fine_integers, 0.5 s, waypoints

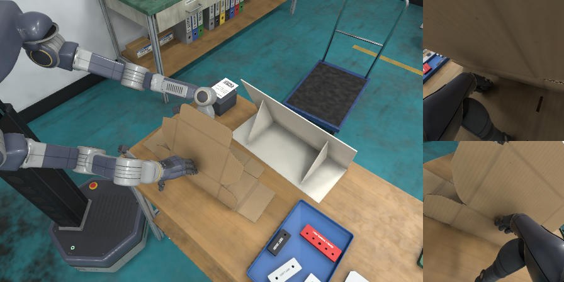R 531 -131 921, 7 6 -100, 74 67 10, 96, tips 15 -12 123, 22 110 123, 4 107 125, -13 107 122, -28 104 102. L 596 -22 867, -20 -10 -97, -25 97 -5, 96, tips 16 11 122, 21 -106 124, 4 -107 125, -13 -107 122, -28 -104 102. Base. Camera 667 -589 1708, -2 61 -79, 100 3 0
53099,-13149,92059,12524,28326,1363,9600,1503,-1209,12305,2151,10953,12260,421,10659,12531,-1252,10671,12162,-2813,10438,10221,59580,-2209,86677,3559,-29037,1073,9600,1571,1125,12227,2110,-10566,12423,359,-10742,12491,-1255,-10690,12154,-2815,-10437,10222,0,0,0

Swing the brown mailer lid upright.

53387,-12917,91075,12679,28325,1142,9075,1493,-1193,12310,2078,10028,12615,444,10710,12521,-1256,10666,12164,-2816,10434,10224,59358,-2130,85771,3527,-28924,848,8820,1495,741,12327,2110,-10566,12423,365,-10038,12693,-1255,-10690,12154,-2815,-10437,10222,7,-5,0
